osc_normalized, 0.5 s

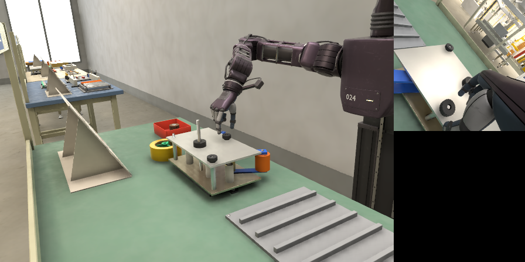R 464 -211 142, 0 0 -100, 96 30 0, 32, tips 12 9 104, 12 70 105, 6 37 58, -8 34 51, -18 33 46. Base. Camera 968 614 445, -42 -86 -30, -89 46 -7

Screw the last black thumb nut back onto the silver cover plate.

[-0.241, -0.614, 0.040, -0.003, 0.002, -0.063, 0.18, -0.012, 0.033, 0.004, -0.001, -0.015, 0.000, -0.006, 0.008, 0.019, 0.000, -0.001, 0.010, -0.002, -0.003, 0.006, 0.000, 0.000, 0.000]
